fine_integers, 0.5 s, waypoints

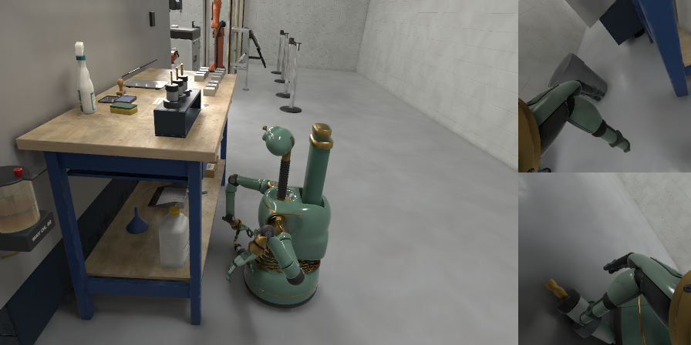R 219 -235 110, -1 0 -100, -87 -50 1, 81, tips 12 -11 103, 18 85 105, 3 90 105. L 224 410 428, 0 0 -100, -87 -50 0, 81, tips 13 10 103, 18 -89 104, 3 -89 105. Camera 232 1368 1334, -4 -90 -44, -100 1 8
21934,-23472,11034,27115,-15757,-80,8060,1233,-1111,10302,1798,8538,10544,344,8962,10545,22446,41005,42814,-27208,15698,-5,8060,1270,1027,10333,1782,-8899,10428,341,-8947,10526

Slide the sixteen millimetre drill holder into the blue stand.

23313,-21401,8435,27180,-15790,-65,8060,1173,-1145,10250,1815,8893,10393,346,8981,10542,22450,40979,42831,-27183,15719,-20,8060,1268,1026,10333,1784,-8897,10429,340,-8945,10527
